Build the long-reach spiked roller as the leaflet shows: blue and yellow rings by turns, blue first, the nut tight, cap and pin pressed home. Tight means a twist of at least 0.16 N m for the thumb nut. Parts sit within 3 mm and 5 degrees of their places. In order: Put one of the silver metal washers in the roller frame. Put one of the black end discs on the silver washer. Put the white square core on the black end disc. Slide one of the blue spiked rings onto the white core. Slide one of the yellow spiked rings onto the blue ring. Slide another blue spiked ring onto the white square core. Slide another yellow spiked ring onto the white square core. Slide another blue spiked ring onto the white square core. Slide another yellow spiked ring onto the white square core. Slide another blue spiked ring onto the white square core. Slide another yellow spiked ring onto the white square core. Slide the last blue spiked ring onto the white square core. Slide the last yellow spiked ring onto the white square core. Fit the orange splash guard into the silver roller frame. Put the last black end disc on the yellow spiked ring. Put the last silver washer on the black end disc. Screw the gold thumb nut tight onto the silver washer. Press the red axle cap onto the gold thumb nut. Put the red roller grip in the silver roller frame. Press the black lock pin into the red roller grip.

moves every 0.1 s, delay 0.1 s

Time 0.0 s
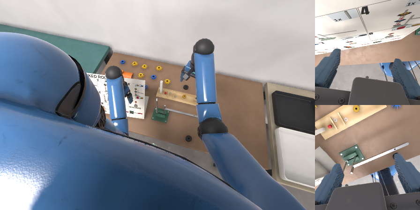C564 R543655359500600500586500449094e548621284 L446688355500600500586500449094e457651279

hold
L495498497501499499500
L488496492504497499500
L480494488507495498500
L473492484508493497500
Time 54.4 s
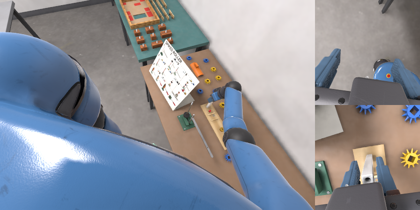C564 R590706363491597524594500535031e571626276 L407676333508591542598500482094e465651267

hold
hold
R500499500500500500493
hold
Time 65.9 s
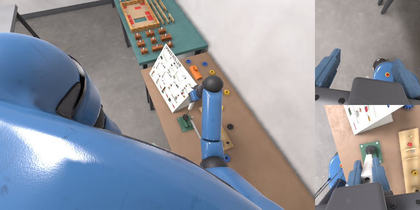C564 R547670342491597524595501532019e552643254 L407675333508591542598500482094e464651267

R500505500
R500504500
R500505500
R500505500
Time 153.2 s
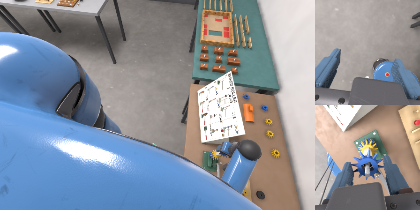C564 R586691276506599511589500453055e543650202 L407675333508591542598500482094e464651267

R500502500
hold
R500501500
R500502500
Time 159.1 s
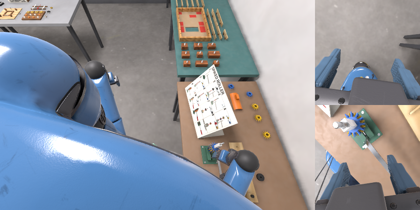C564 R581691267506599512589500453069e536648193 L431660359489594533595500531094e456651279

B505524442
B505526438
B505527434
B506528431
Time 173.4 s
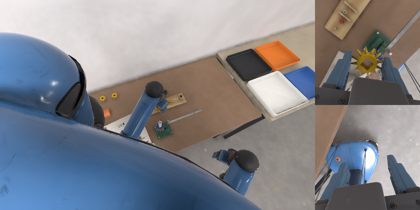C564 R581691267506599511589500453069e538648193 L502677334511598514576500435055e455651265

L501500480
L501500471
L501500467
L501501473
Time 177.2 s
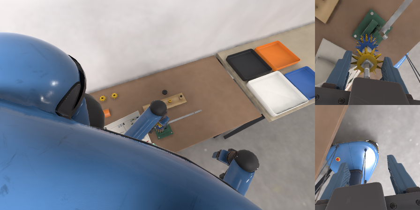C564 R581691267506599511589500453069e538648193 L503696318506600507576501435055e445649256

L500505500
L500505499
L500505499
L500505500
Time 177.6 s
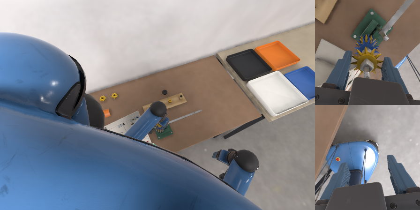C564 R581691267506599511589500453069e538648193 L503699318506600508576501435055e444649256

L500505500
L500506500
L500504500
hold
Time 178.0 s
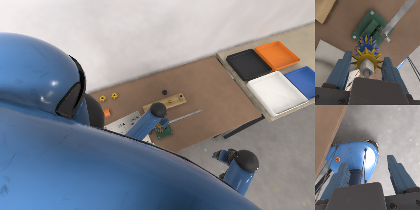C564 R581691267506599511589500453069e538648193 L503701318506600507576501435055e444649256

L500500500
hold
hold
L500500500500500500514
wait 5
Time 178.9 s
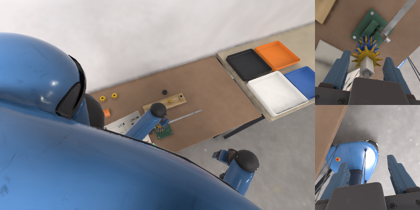C564 R581691267506599511589500453069e538648193 L503701318506600507576501435069e444649256

hold
hold
L506491506
L511483514
L511479522500499500500
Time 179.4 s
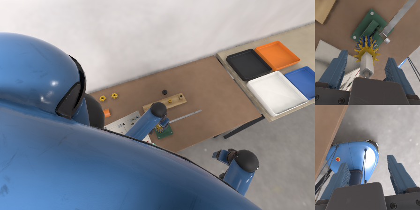C564 R581691267506599511589500453069e538648193 L505698320506600508576500435069e448650259

L507479529500497500500
L497484534501494500500
L488489538501491499500
L484491539501491499500
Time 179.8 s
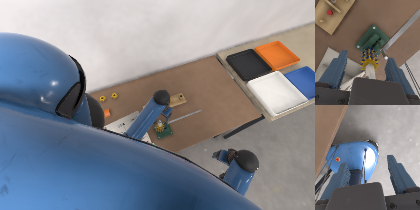C564 R581691267506599511589500453069e537648192 L505691333506599508580501440069e456652267

L482491539502491499500
L482491539502490499500
L481491539502490500500
L478493536501491500500
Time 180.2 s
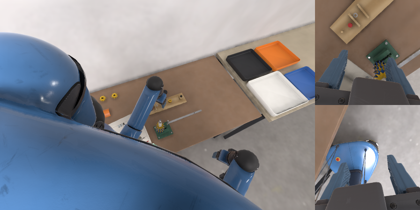C564 R581691267506599511589500453069e538648193 L497687351506599511588500453069e461651277

L474495530501490500500
L467497522501490500500
L461499516501490500500
L458499513500489500500
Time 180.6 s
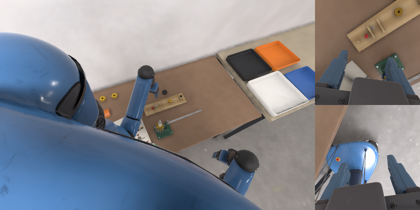C564 R581691267506599511589500453069e537647192 L484685363505599513594499466069e461651282

L458499512500489501500
L458499512500489501500
L458500512500489501500
L458500512500490501500
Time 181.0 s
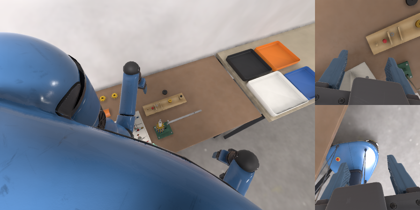C564 R581691267506599511589500453069e538648193 L465685369503599513599499483069e459651285

L457500512500490501500
L457500511500489500500
L457499511499489500500
L457500511499489501500
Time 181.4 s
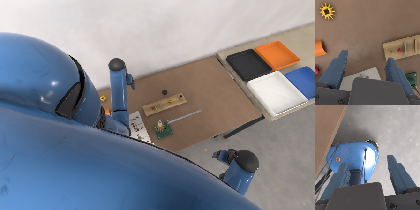C564 R581691267506599511589500453069e538648193 L446685374501599513600499499069e455649291

L457502510500490501500
L458506506500491501500
L459509501500493501500
L458511499500494500500
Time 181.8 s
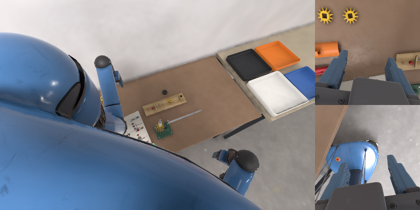C564 R581691267506599511589500453069e538648192 L426687377498599512599500514069e450648296

L458512498499493500500
L458512499499493500500
L458513498499494500500
L458513498500494501500
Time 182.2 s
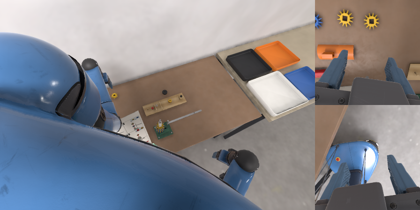C564 R581691267506599511589500453069e538648193 L408692376498599510597499524069e443645300

L458513498500493501500
L458513498499493500500
L459512498499494500500
L460514497499494501500
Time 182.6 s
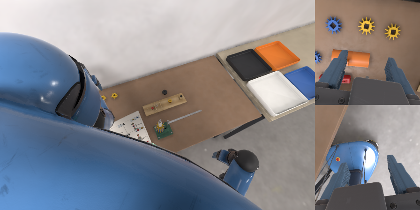C564 R581691267506599511589500453069e538648193 L389699375498600509594499533069e434641305

L462517497500494501500
L466523496500495500500
L471529495500497500500
L476530495500498501500
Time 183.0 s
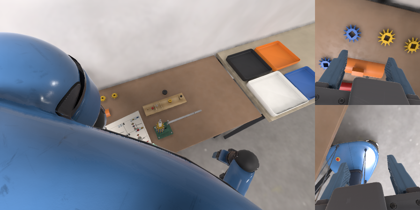C564 R581691267506599511589500453069e538648193 L372708374497600508591500541069e424635310

L479528496500498501500
L484521497500498501500
L489514498
L495508499
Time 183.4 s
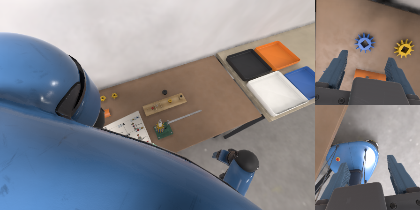C564 R581691267506599511589500453069e538648192 L364719372496600507590500543069e417628315

hold
hold
hold
hold
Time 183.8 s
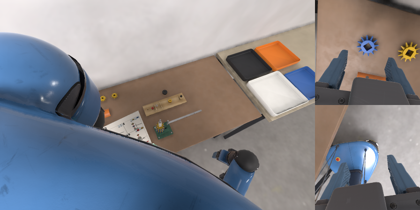C564 R581691267506599511589500453069e538648193 L363720372496600507590501543069e416628315

R500504500e500505500 L500504500e501506499
R500512500e500513500 L500512500e501514499
R500520500e500519500 L500519500e500519500
R500524500e500520499 L500524500e497518502
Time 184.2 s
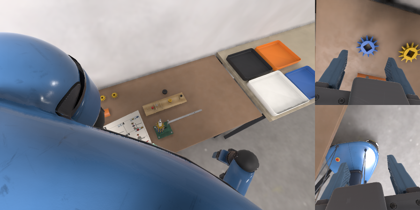C564 R581691267506599511589500453069e538649193 L363721372496600508590501543069e416629315

R500524500e499520499 L500525501e497516503
R500523500e500520499 L500523500e498518502
R500520500e500520500 L500520500e500521499
R500519500e500520500 L500519500e501522499
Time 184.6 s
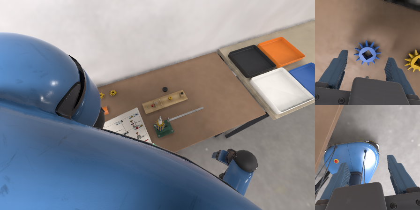C564 R581693267506599511589500453069e538649192 L363722372496600508590501543069e415628316

R500517500e500521500 L500517500e502523497
R500512500e500518501 L500512500e504524495
hold
hold
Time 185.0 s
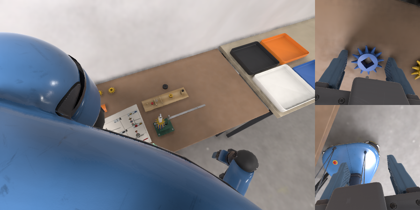C564 R581691267506599511589500453069e538648192 L363720372496600508590501543069e416628315

hold
hold
hold
L500500500500499500494
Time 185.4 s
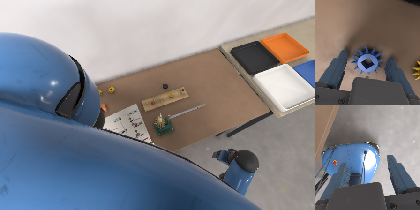C564 R581691267506599511589500453069e538648193 L363720372496600508590501543069e416628315

hold
hold
L500500500500500500494
hold
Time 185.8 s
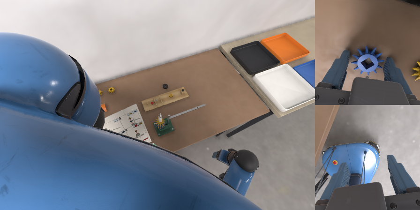C564 R581691267506599511589500453069e538648193 L363720372496600508590501544058e416628315

L500499500500500500494
hold
L500500499500500500494
hold
L500500500500500500494
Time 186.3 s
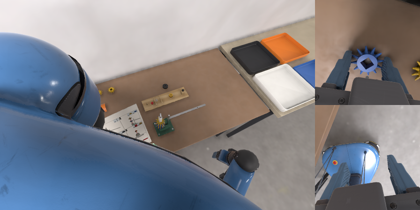C564 R581691267506599511589500453069e538648193 L363720371496600508590501544055e416628315

hold
hold
hold
R500497500e500497500 L500497500e500497499
R500490499e500490500 L500490500e500491499
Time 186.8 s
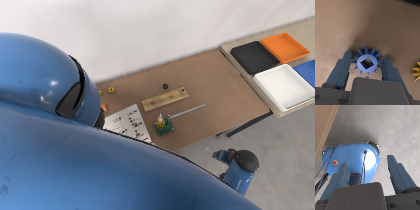C564 R581691267506599511589500453069e538648192 L363720372496600508590501544055e416628315

R500482499e500483500 L500482500e500484499
R500477500e500480501 L501476499e502483498
R500475500e501480501 L501474499e503483497
R501477500e500480501 L500477500e501481498
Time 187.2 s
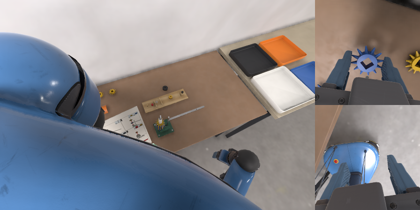C564 R581689267506599511589500453069e538648193 L363719372496600508590501544055e417629314

R501479500e500480500 L500480500e499479500
R500481500e500480500 L500481500e499479500
R500481500e500480500 L500481500e499479500
R500485500e500479499 L500485500e497476502
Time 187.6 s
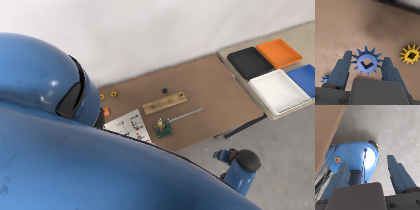C564 R581689267506599511589500453069e538648193 L363719371496600507590501544055e417629314

R500493500 L500492500
hold
hold
hold
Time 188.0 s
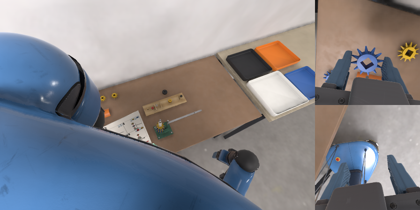C564 R581690267506599511589500453069e538648193 L363720372496600508590501544055e416628315

R500499500
hold
L508494500501501500500
L519486501501503500500
L529479502500504500500
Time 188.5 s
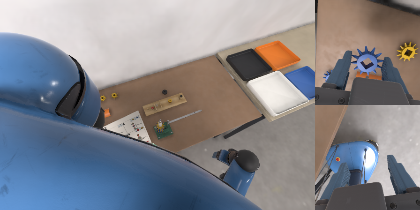C564 R581690267506599511589500453069e538648192 L366718372496600508590500543055e422633311

L536474502500504500500
L539472502501505500500
L539472502501505500500
L539473503500505499500
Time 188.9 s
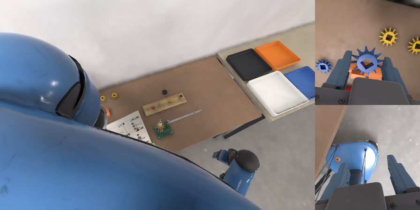C564 R581690267506599511589500453069e538648193 L381706373495599510593501537055e434642303

L540474503500505499500
L542477502500506500500
L544481501501507500500
L545483500501508499500
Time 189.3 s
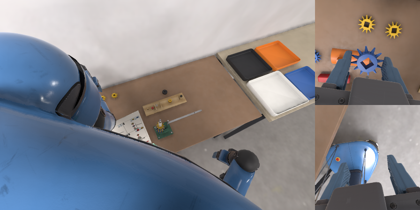C564 R581690267506599511589500453069e538648193 L399696374496599511596501529055e443646298

L546484499501508499500
L545485499501508500500
L545486499501509500500
L545486499500509499500
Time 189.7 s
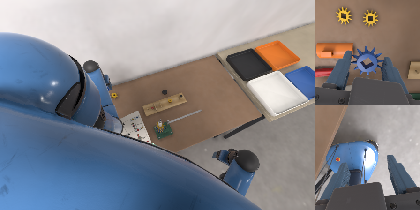C564 R581690267506599511589500453069e538648193 L419689374497599513599501517055e450649293

L545485499500509499500
L546486498501509500500
L546488495501509500500
L546491490501511499500
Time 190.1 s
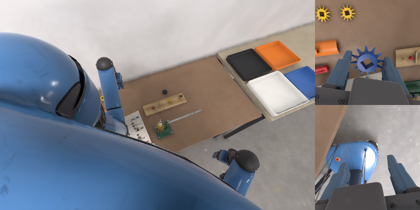C564 R581690267506599511589500453069e538648193 L440683373499599514600501503055e456650289

L545493486501513499500
L545495483501513499500
L544496483501513499500
L544497483501513500500
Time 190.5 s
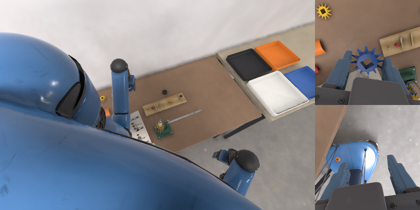C564 R581690267506599511589500453069e538648193 L460680366502599516599500484055e459651282

L545497483500514500500
L545496483500514499500
L544496483501513499500
L538497477501510499500
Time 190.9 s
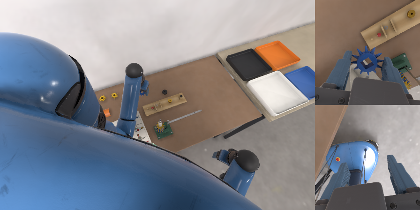C564 R581690267506599511589500453069e538648193 L480678359505599516593501464055e460651277

L530498469500506499500
L523498462500503499500
L518499457
L516499455
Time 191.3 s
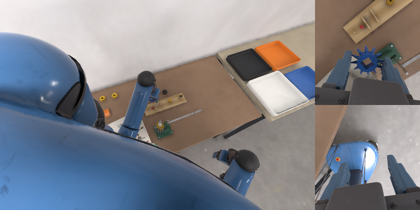C564 R581690267506599511589500453069e538648193 L492677344507598517590501456055e456652266

L515499456
L515499459
L513500463
L510501470
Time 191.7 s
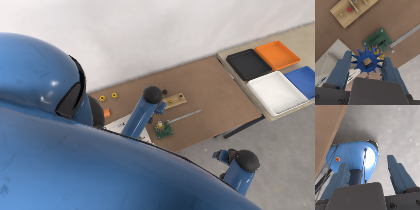C564 R581690267506599511589500453069e538648193 L499677325507598517590501456055e447650258

L508502479
L505503488499500500500
L502504496
L501505500499500500500
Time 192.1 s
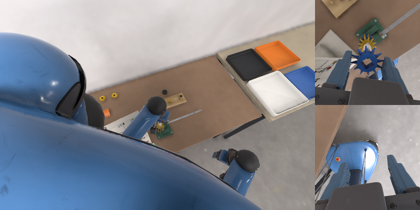C564 R581690267506599511589500453069e538648193 L502678317507598516590501456055e444649257

L500507501499500500500
L500510501498500501500
L500513500497500502500
L500516500497500502500
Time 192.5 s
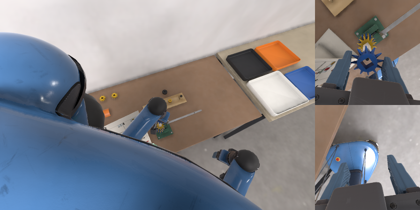C564 R581690267506599511589500453069e538648193 L502682318506599513590501456055e445650257

L500517500497500501500
L500514500497500501500
L500510500498500501500
L500506500
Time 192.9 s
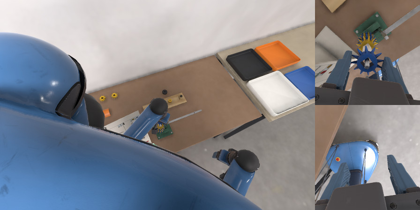C564 R581690267506599511589500453069e538648193 L502689318504600509590501456055e445650258

L500503499
L499502499
hold
hold
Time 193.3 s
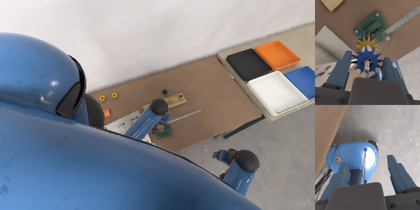C564 R581690267506599511589500453069e538648193 L502690318503600509590501456055e445650257

hold
hold
L501500500499500500500
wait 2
L500501500
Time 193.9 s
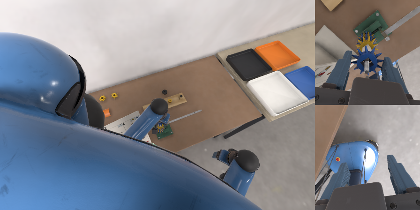C564 R581690267506599511589500453069e538648193 L502690318503600508590500456055e446650258

L500502500
L500502500
L500502500
L500502500
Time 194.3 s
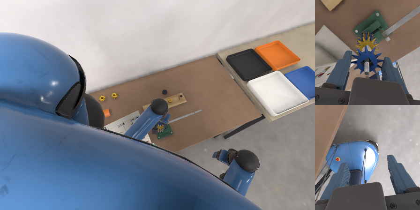C564 R581690267506599511589500453069e538648193 L502691318503600508590500456055e445650258

L500503500
L500504500
L500505500
L499505500
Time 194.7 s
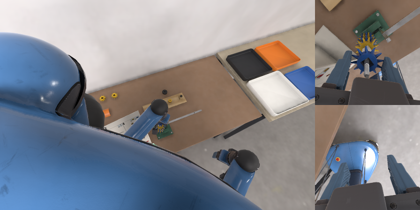C564 R581690267506599511589500453069e538648193 L502693318503600508590500456055e445650257

L499505499
L500505499
L501505500
L500505500
